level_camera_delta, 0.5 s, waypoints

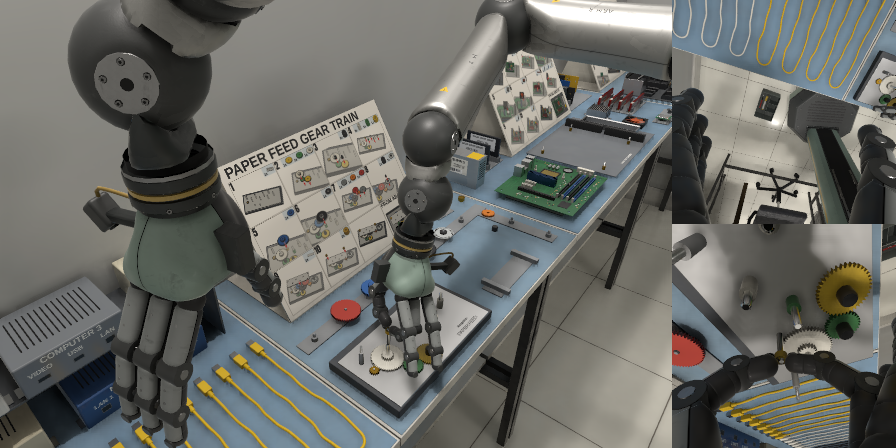R 57 572 554, -22 96 -17, 48 -5 -88, 5, tips 0 -14 129, 23 91 138, 0 8 131, -23 91 138. L -115 305 286, 0 100 0, 49 0 87, 126, tips 0 76 145, 23 -74 147, 0 -74 147, -23 -74 147. Base. Camera 1426, -3 55 84, 100 5 0

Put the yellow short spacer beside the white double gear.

R500506500500500500495t500503499i500499500m500497498r500499500 L500500501500500500500 B500500500
